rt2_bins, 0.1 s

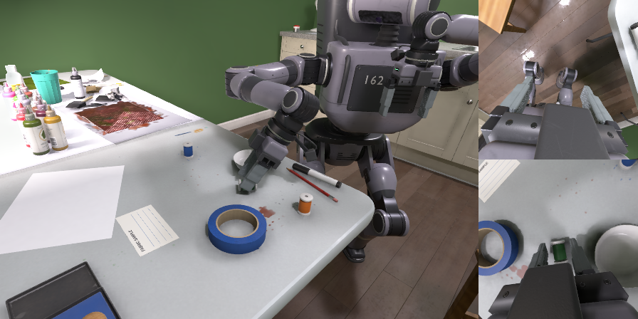R 516 -443 32, 5 -50 -86, -100 -9 0, 44. L 340 -32 155, 0 0 -100, 0 -100 0, 94. Camera 1089 -453 391, -88 -1 -48, -3 100 4

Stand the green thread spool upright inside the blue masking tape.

0 128 128 128 141 129 128 134 128 128 128 128 128 128 0
